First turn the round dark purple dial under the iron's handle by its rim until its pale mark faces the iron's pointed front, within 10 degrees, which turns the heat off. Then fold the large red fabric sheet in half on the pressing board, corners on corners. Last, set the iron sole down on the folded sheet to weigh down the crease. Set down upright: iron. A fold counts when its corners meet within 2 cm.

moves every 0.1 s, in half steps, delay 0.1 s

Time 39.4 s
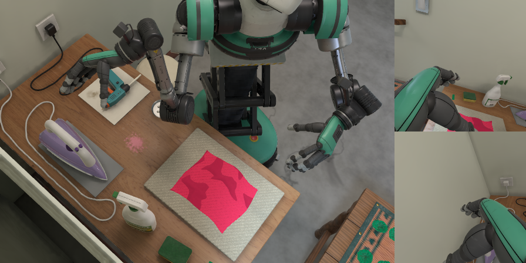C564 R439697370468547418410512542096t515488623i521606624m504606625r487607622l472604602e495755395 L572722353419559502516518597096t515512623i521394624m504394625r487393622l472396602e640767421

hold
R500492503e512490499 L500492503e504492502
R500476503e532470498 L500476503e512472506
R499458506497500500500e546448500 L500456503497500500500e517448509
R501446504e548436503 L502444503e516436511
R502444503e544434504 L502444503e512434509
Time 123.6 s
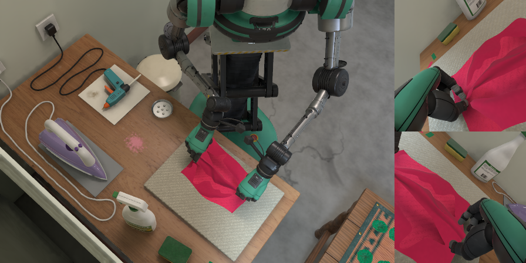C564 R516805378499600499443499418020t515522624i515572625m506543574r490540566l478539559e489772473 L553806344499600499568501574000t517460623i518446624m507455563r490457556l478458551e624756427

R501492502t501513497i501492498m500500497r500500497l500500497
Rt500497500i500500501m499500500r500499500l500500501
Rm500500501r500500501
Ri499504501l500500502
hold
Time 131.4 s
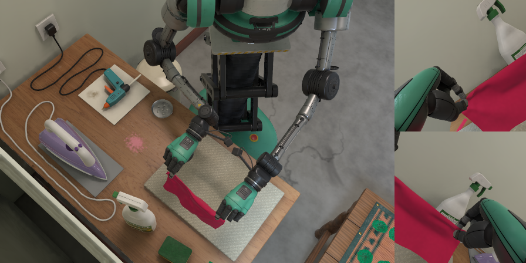C564 R493784351461580455457441432000t515543624i516556624m507545563r490543556l478542551e477769462 L530783318461581455555559559000t517459623i519446624m507455563r490457556l478458551e612750420

hold
hold
hold
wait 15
R500502503492500506500 L498500501493500508500
R500504503484500512500 L496500501485500514500
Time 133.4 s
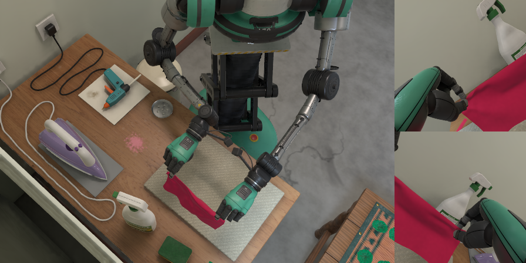C564 R493784351461580455457440432000t515543624i516556624m507545563r490543556l478542551e477769462 L530783318461580455555560559000t517459623i519446624m507455563r490457556l478458551e612750420

R501506502482500516500 L497502500481500517500
R501508502477500520500 L502506499477498520500
R502514503473500524500 L513514497474498522500
R511522514475500519500 L514520515476502521500
R524528527483500513500 L522524531481502515500
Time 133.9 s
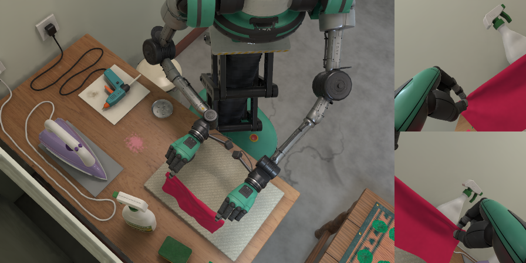C564 R493786351448562441468422446000t515543624i516556624m507545563r490543556l478542551e476769464 L530785317449563441543578546000t517459623i519446624m507455563r490457556l478458551e617742414

R538528544 L537530548492500506500
R548524556502500499500e512504526 L545524556502500499500
R553524560511500491500 L552524558511500491500
R551530559517500487500 L551530559517500487500
R548536556518500484500 L547536557516502485500
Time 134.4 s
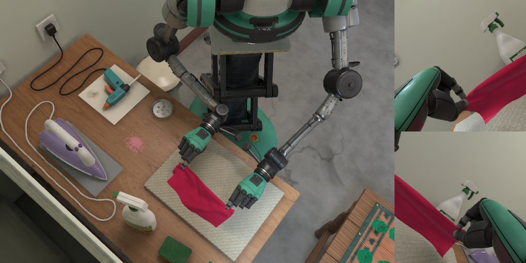C564 R502792362448560440470421448000t515543624i516556624m507545563r490543556l478542551e480770469 L539791328448560440541580544000t517459623i519446624m507455563r490457556l478458551e630749421

R546540553516500485500 L543538556515502486500
R543538550513500490500 L542538551513502490500
R539536548508500494500 L541536550510500493500
R536528543505500496500 L537526542505500496500e537502532
R532518538 L530520540
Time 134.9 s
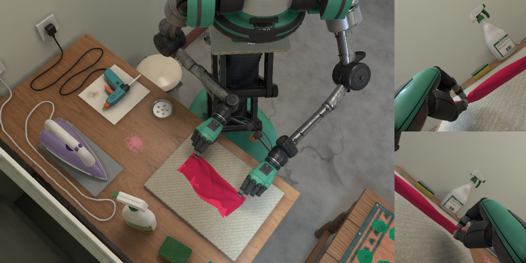C564 R515802377455572448462431438000t515543624i516556624m507545563r490543556l478542551e486771477 L552802343455573448549569553000t517459623i519446624m507455563r490457556l478458551e642755434

R522510526 L521508524
L510506513
hold
hold
hold
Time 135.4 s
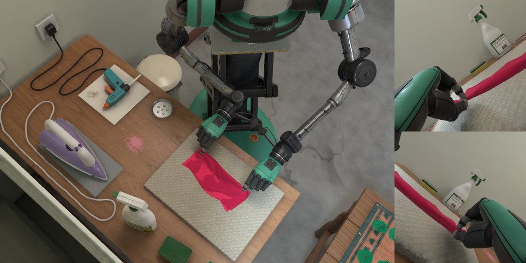C564 R519804381455573448461432438000t515543624i516556624m507545563r490543556l478542551e488771479 L555804347455573449549569553000t516459623i519446624m507455563r490457556l478458551e648755438

R500498500 Li501515493
hold
R500498500
hold
R500498500
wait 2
Rt502515494i502488495m500500501r500500501l500500501
R500498500t501500498i500499499m500499505r501497503l501498503
Rt500487500i499508501m499499509r500498505l501497505
Rt501483500i499511501m499499506r500498508l500499504
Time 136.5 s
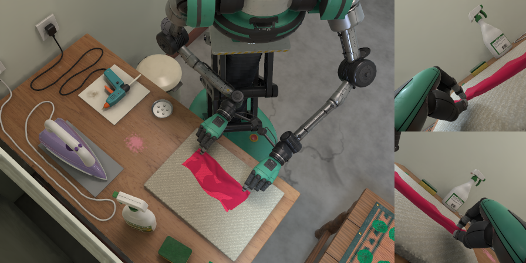C564 R519804381455573448461432438000t515543624i516557624m507545564r490542557l478541552e488771479 L555804347455573449549569553000t517459623i519446624m507455563r490457556l478458551e647755437

Rt500483501i499511502l500499503
Rt500492500m500500502
Ri500501500m500500502r500500502l501500502
Rm500500502l501500502
Rm500500502
Rm500500502l500500502
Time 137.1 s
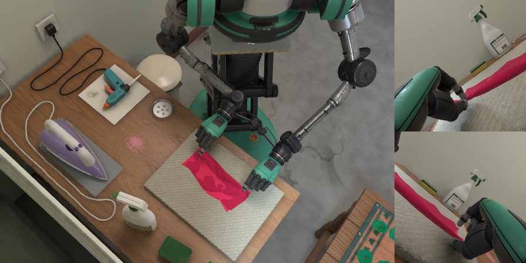C564 R519804381455573448461432438014t515527624i515568626m506544572r490540565l478539557e488771479 L555804347455573449549569553000t517459623i519446624m507455563r490457556l478458551e647755437

R500498500t500499501
hold
R500496500
R500496500
hold
R500498500
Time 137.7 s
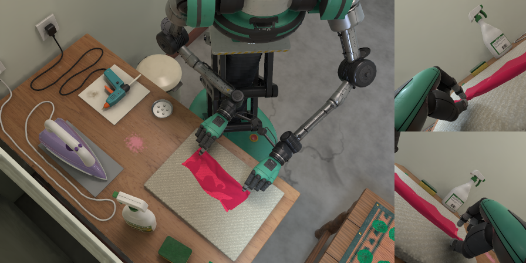C564 R519803381455573448461432438014t515526625i515567625m506543574r490540566l478539560e488771479 L555804347455573449549569553000t517459623i519446624m507455563r490457556l478458551e647755437

R492498506
R483496513
R473496524
R463496531
R458480534505500496500
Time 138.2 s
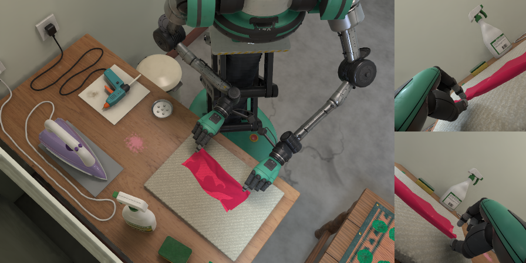C564 R516803383455573448461432438015t515526625i515567625m506543574r490540566l478539560e485770482 L555804347455573449549569553000t517459623i519446624m507455563r490457556l478458551e647755437

R458458534511500491500e449470532
R460440530516500485500
R462432526519502483500
R473446518514502489500
R487472510506500495500
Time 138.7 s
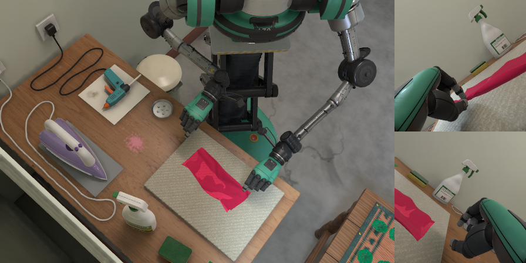C564 R505791392464583457454444430015t515526625i515567625m506543574r490540566l478539560e473762490 L555804347455573449549569553000t517459623i519446624m507455563r490457556l478458551e647754437

hold
hold
hold
Rt500498500i500503501m500500502
Rt500489502i500514503m499501514r500499506l501499502
Rt500475501i501524502m498517537r499503529l502496516
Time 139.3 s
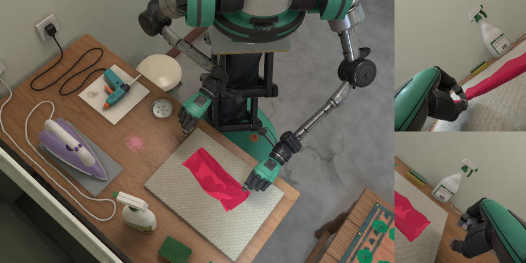C564 R505789393465584458454446430015t515526625i516568626m506543575r490540566l478539560e472761491 L555804347455573449549569553000t517459623i519446624m507455563r490457556l478458551e647754437

Rt500467499i502531498m497548547r497530552l499514542
Rt500472496i504525496m499559535r498564548l493548545
Ri505515497m500541515r498563527l492564527
Rt500493498m501521501r500534506l493550504
Rm500509500r500514498l499522495
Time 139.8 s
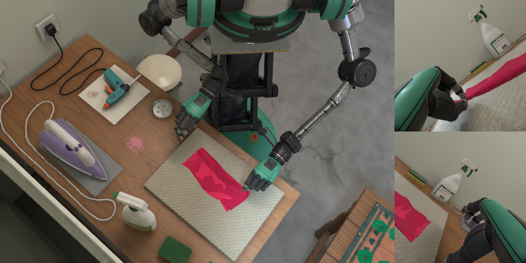C564 R505789393465584458454446430096t515490623i519604625m504597626r487592624l474578610e472761491 L555804347455573449549569553000t517459623i519446624m507455563r490457556l478458551e647754437

Rr500506499l500510495
hold
R500500500t500502501i500498501m500500499r500501499l500501499
R477496487502502499500t500512502i500491501m500494500r500494499l500493504 Lt500489496i500512495m500501501r500500501l500500501
R441488469504502495500t500517502i500486501m500488500r500488500 L500498500t499500499i498501499m500501505r500501504l501502503
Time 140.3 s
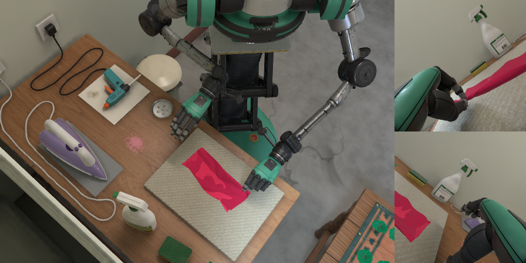C564 R505789393465584458454446430096t515488623i521605624m504606625r487607622l472604603e472761491 L555804347455573449549569553000t517459623i519446624m507455563r490457556l478458551e647754437

R415484455505502491500i500488500m500487500r500488500 Lt499512501i497489501m500500508r500502508l501502507
R409484447505502491500t500510500i500490500m500488500r500488500l501494503e451478479 L498496501t499515501i497486501m500501510r500501505l500501504
R409482447505504494500t500502500i500496500m500495500r500495500l501492503e455478477 Lt500515502i498486502l500501502
R407478451504504495500t500503500i500496500m500495500r500495500l500497501e457474483 L500496500t500507501i499493501r500500502l500500502
R406470459504502495500t500502500i500499500m500499500r500497500l500497501e458468492 Li500498500
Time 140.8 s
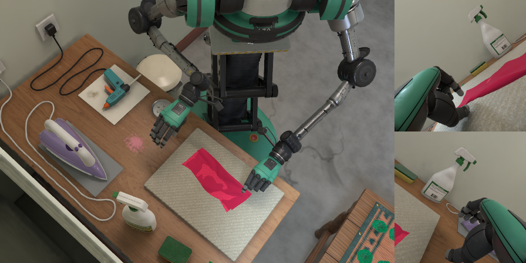C564 R486786383469588463450452428068t515506625i521588626m504590625r487590622l473592608e462756488 L555803347455573449550568554012t515472624i515434625m507456573r490459562l478460556e648755438

R403466466504502495500t501510500i500497500m500498500e460466498 L500496500
R403458476504502495500t500498500i500500499e464464505 L506496495r500500502l500500501
R402454484502504493500t500505500i500495500m500497500r500499500e470462513 L515496486
R404452496t500496499i500501500m500498500l499503499e477460523 L527498476
R406450506m500499500e486462534 L537494469l501501501
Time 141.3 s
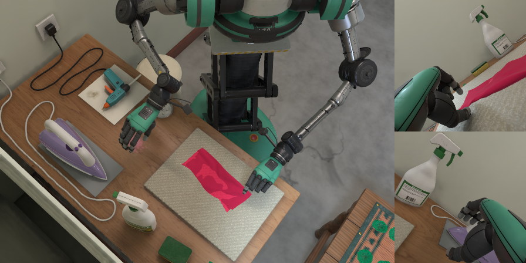C564 R461777375474590466446457428062t515509625i521585625m504587625r487587622l473588610e452747488 L556802346455573449549568554016t515475624i515432625m507457574r490459565l478460559e648754437

R406452519e496464544 L549484465503506498500
R409454529e505466552 L556466465505512494500
R408458535e520482553 L568446463508518491500
R408464538e538508546 L573436467511522489500
R405480530e535516529 L578432468513526487500
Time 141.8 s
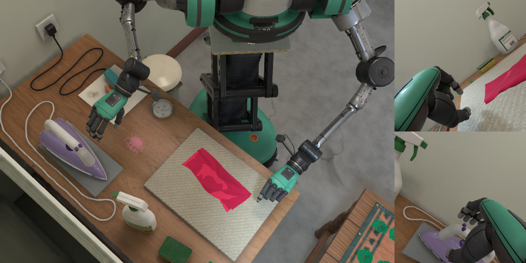C564 R440766379474591466445458428064t515507624i521586625m504586625r487587622l473588610e452738499 L567798338454575452554566552016t515475624i515432625m507457574r490459566l479461560e655736425

R404498513 L577430469513526487500
R408514498 L577432469513526487500e485382464
R413522491 L575434470515526486500e482414476
R437516493 L559450478511520489500e485446487
R470506498 L530474490507510492500e494478495
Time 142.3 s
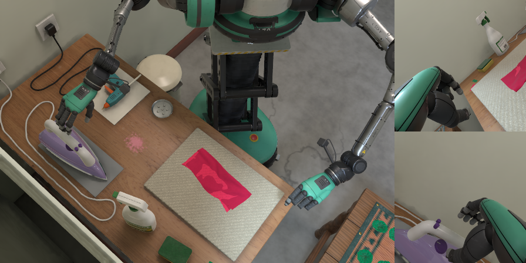C564 R417765383474591467445458428064t515507624i521586625m504586625r487587622l473588610e453738501 L587782331455584469571555545016t515475624i515432625m507457574r490459566l479461560e656705415

R496500501 L504494499503504498500
hold
hold
hold
hold
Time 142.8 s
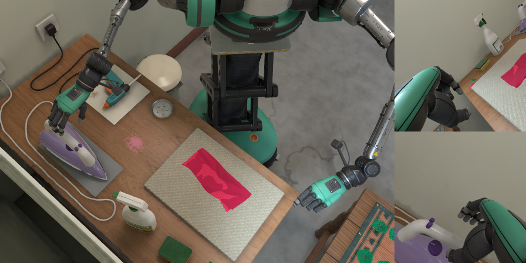C564 R411766383474590466445457428064t515507624i521586625m504586625r487587622l473588610e453738501 L593777329457587476576550542016t515475624i515432625m507457574r490459566l479461560e655702414

R502502499 L500500500
hold
R500500500
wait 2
L465510507502496496500t500497500i500502500e499508498
L427522510505490494500t499491500i500508500
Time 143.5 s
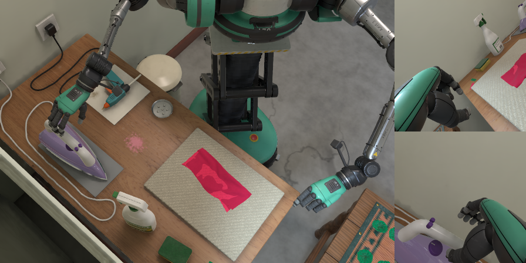C564 R411767382474590466445457428064t515507624i521586625m504586625r487587622l473588610e453738500 L592777329457587476576550542016t515475624i515432625m507457574r490459566l479461560e655702414

L405526515508488491500t500498500i500503500
L407524513507486490500t501492498i501507498m500500499r500500499l500499499
L407526513505486491500t500498500i500503500m499500500r500501500l500499500
L408528515505486491500t500497500
L410526514505488491500l500500501
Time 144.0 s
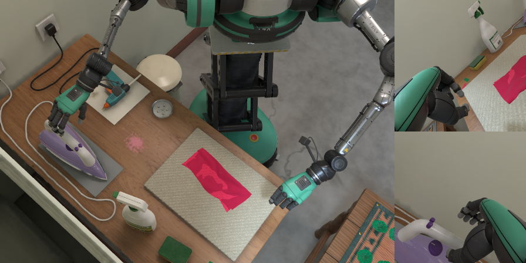C564 R411767382474591466445457428064t515507624i521586625m504586625r487587622l473588610e453738500 L574783332465591477575542551005t515468624i516438624m507457574r490459566l479461559e649705411

L410526514505488491500t500497500i501503500m500500501
L410530514505486491500t500495498i501506498m501500500l500500499
L415534515507486490500t500499500i500502500l500501500
L437536513508492491500t500498499i500503499
L462540509507498492500t501492498i501508498m500500498r500499498l500500498
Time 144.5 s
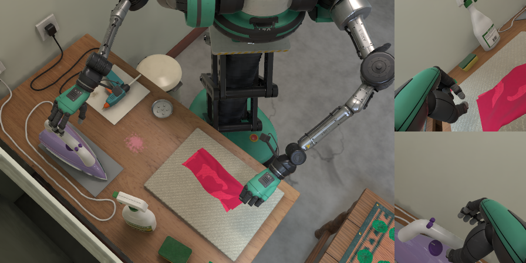C564 R411767382474590466445457428064t515507624i521586625m504586625r487587622l473588610e453738500 L552791336475594479572533561000t515463623i516443624m506457574r490460566l479461559e637712406

L480542507505500494500t500501501i500500501m499500500r500499500l500499500
L488540507505500494500t500501500i500499500
L494534505t500494498i501506497m500500499r500500499l500500499
L497526502t500501501i500498501m500500501r500500501l500501500
L501514502i499496502
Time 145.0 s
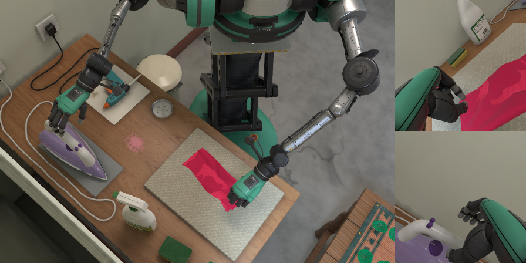C564 R411767382474590466445457428064t515507624i521586625m504586625r487587622l473588610e453738500 L544802338482597484572524565000t516462623i517446624m506457574r490459566l478460559e627715404

L502504499
hold
hold
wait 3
L500502500
hold
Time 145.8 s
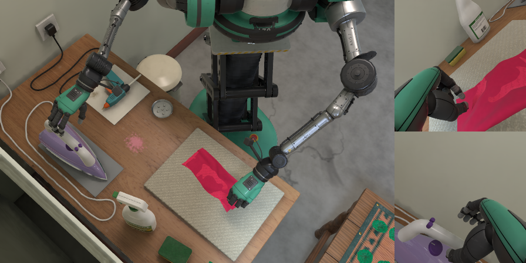C564 R411767382474590466445457428064t515507624i521586625m504586625r487587622l473588610e453738500 L544804338482597484572525565000t515463624i516443626m506457574r490459566l478461559e626717404

hold
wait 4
L501500502
L501502502
hold
hold
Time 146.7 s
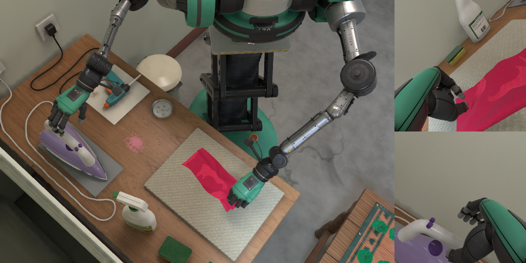C564 R411767382474590466445457428064t515507624i521586625m504586625r487587622l473588610e453738500 L544804338482597484572525565000t515463624i516443626m506457574r490459566l478461559e627717404

hold
L496500498
L495500496
L491500495
L492500493
L491500495
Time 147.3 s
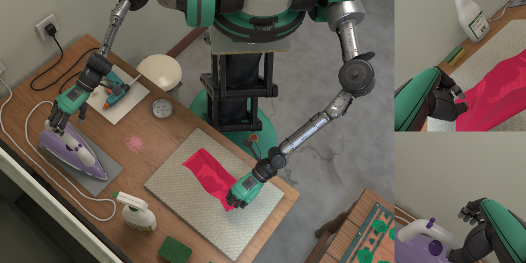C564 R411767382474590466445457428064t515507624i521586625m504586625r487587622l473588610e453738500 L543804338482597484572525565000t515463624i516443626m506457574r490459566l478461559e625717404

L491500495
L494500495
hold
hold
L500500500
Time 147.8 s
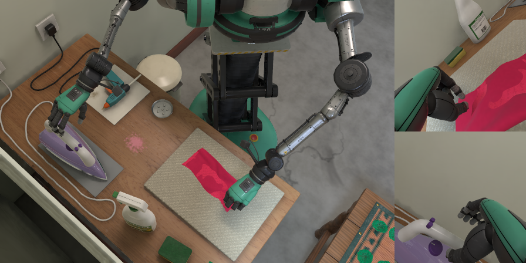C564 R411767382474590466445457428064t515507624i521586625m504586625r487587622l473588610e453738500 L541805336482597484572525565000t515463624i516443626m506457574r490459566l478461559e622717403

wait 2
L500502500
hold
L500502500
L500502500
L500504500
hold
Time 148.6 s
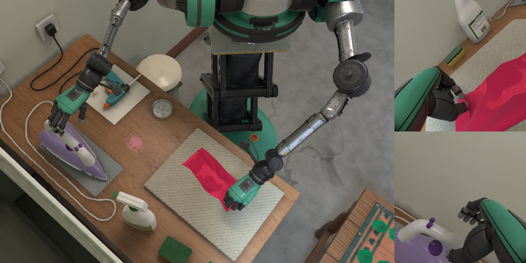C564 R411767382474590466445457428064t515507624i521586625m504586625r487587622l473588610e453738500 L541805336482597484572525565000t515463624i516443626m506457574r490459566l478461559e622718404

L500502500
L500502500
L500502500
L501502502
L500500500
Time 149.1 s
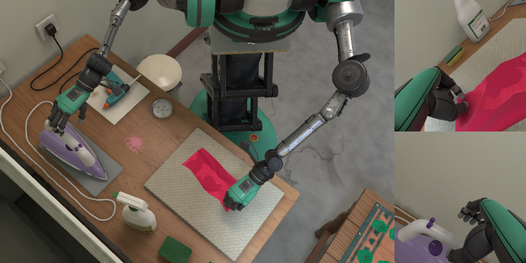C564 R411767382474590466445457428064t515507624i521586625m504586625r487587622l473588610e453738500 L541806336482597484572525565000t515463624i516443626m506457574r490459566l478461559e621718404

Lt500501500
hold
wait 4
L497500500t499501500
L495500496
L491500495
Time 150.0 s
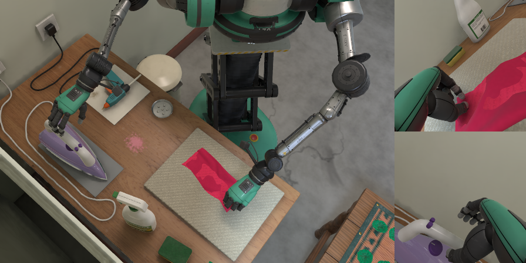C564 R411767382474590466445457428064t515507624i521586625m504586625r487587622l473588610e453738500 L541806336482597484572525565000t515464624i516443626m506457574r490459566l478461559e621718404

L490500493
L491500495t500499500
L492500496
L495500496t501499500
hold
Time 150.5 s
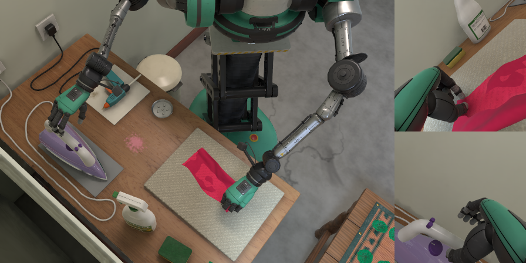C564 R411767382474590466445457428064t515507624i521586625m504586625r487587622l473588610e453738500 L539806335482597484572524565000t514465624i516443626m506457574r490459566l478461559e618718403

Lt501499500
hold
hold
L500492500
L500484500
L500472500
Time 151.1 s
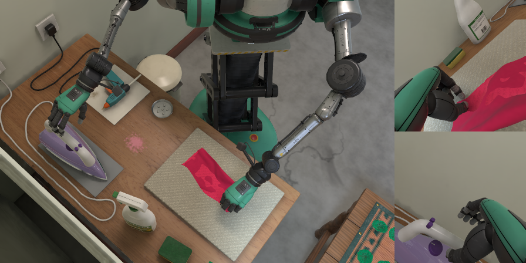C564 R411767382474590466445457428064t515507624i521586625m504586625r487587622l473588610e453738500 L538805335482597484572525565000t515463624i516443626m506457574r490459566l478461559e617717403

L500466500t500501500
L500474500
hold
hold
hold
R493528490t500506500i500495500m500495500r500495500l500498500
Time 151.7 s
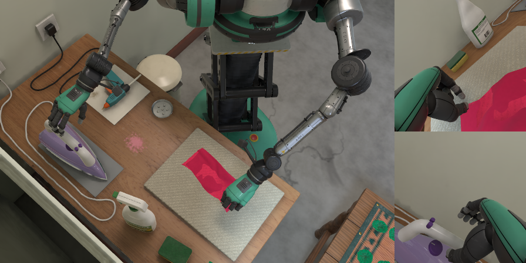C564 R411767382474590466445457428064t515507624i521586625m504586625r487587622l473588610e453738500 L538800335482597484572525565000t515464624i516443626m506457574r490459566l478461559e619713402

R485556481500502500500l500498500
R483564478t500506500i500495500m500495500r500495500l500499499
R487550483t500505500i500495500m500495500r500495500l499502499
R489542486t500504500i500495500m500495500r500495500l499503498
R490536487t500504500i500495500m500495500r500495500l499504498
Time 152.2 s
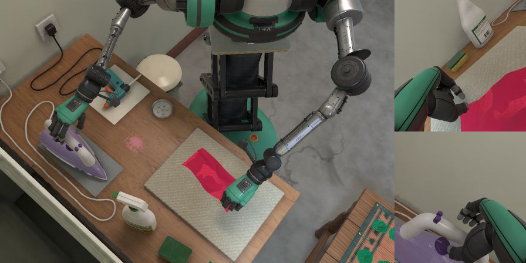C564 R408778379474591467444458429052t515514624i521580625m504581625r487581622l473583611e453743496 L538800335482597484572524565000t515464624i516443626m506457574r490459566l478461559e619713402

R494524492t500504500i500495500m500495500r500495500l499508498
Rt500504500i500495500m500495500r500495500
Ri500495500m500495500r500495500
Rt500503500i500495500m500495500r500495500
Rt500503500i500495500m500495500r500495500
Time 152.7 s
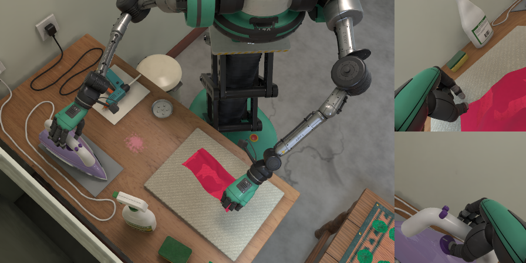C564 R406783377474590467444457429038t515519624i521572625m504573625r488573622l472590609e454745493 L538800335482597484572524565000t515464624i516443626m506457574r490459566l478461559e619713402

Rt500503500i500495500m500495500r500495500
Rt500503500i500495500m500495500r500495500
Rt500503500i500495500m500495500r500495500
Rt499503500i500494500m500495500r500499500
Rt499503501i500499500m500499500r500501500
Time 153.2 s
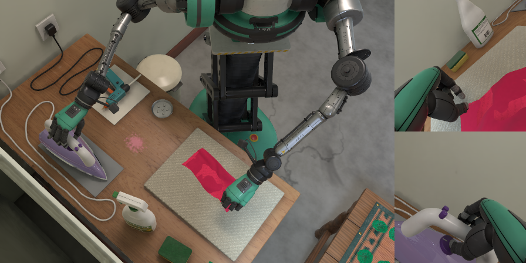C564 R406783377473590467444457429027t516523624i521566626m504566626r487567622l472591609e454745493 L538800335482597484572524565000t515464624i516443626m506457574r490459566l478461559e619713402

Rt500503500
Rt500504500i500501499
Rt500505500
hold
Rt500504500
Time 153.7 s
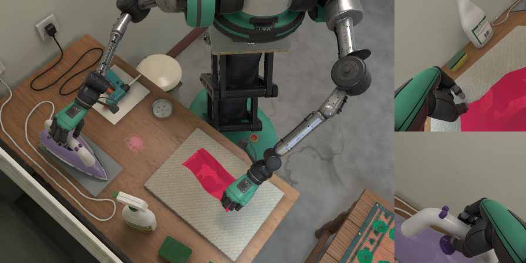C564 R406783377474591467444457429021t515529624i521566625m504565626r487568622l472591609e454745493 L538800335482597484572524565000t515464624i516443626m506457574r490459566l478461559e619713402

Rt500504500
Rt501506498i500497499m500497499r500498499
Rt502521492i499489497m500492497r500496499l500499500
R500496500t504534483i499481493m500488495r500495498l500498501
Rt505537481i499479492m500488495r500494498l500498501e494492502
R501490502r501494498l500497501
Rt504531484l501499500
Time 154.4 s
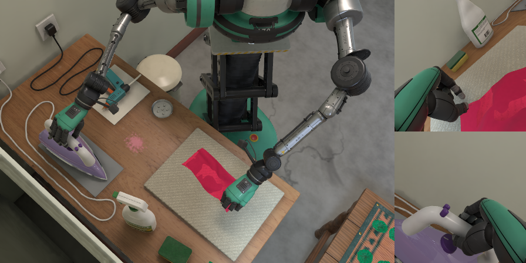C564 R406784377474591467444458428009t516537622i521562624m504560624r487565621l472589609e453745493 L538800334482597484572524565000t515464624i516443626m506457574r490459566l478461559e619713402

Rt502525487i499483493r501496499
hold
R503488500500500500500t502526486i500483493r500497500l499503499 Lt504498500i500495501m500500501
Lt527487496i498472501m499499515r500501504l501500502
Lt544471484i500444493m498470546r498491534l500499515
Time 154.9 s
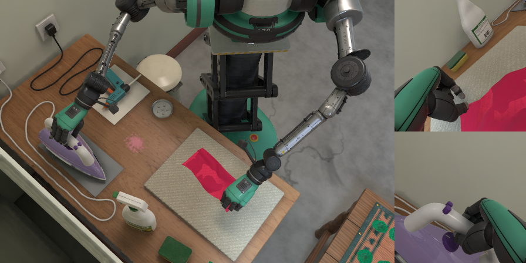C564 R406784377474591467444458429000t516542621i519559623m504555622r488560620l474585610e453744493 L538800335482597484572524565000t516464624i516442626m506457575r490459566l478461559e619713402

Ri499484494m500497499r500496499 Lt545456469i509429478m497417544r493449554l492477541
Lt522449458i511442472m499399515r492405533l482436537
Lt500457462m500422487r494404498l480419510
Li505487488l486441490
Lt493491493i502497497m501493494r500480484l496478488
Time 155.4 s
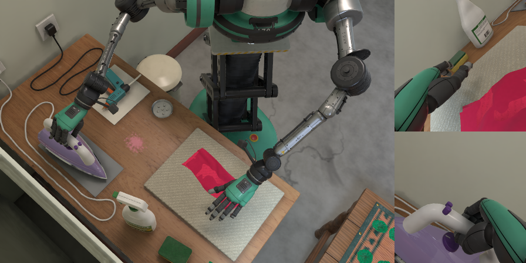C564 R406784377474591467444458429000t515542621i520558623m504555622r488559620l473584611e453744493 L538800335482597484572524565032t568414590i524365605m503370620r483393621l467423605e619713402

Lt497503506i502506506m500520511r501505504
Lt493512514i502517515m501576514r503554522l503519511
Lt484518517i503523517m501603476r506598499l513562506
Lt478518513i502524515m501581443r507593457l518577475
Lt480512507r502554442l514557454
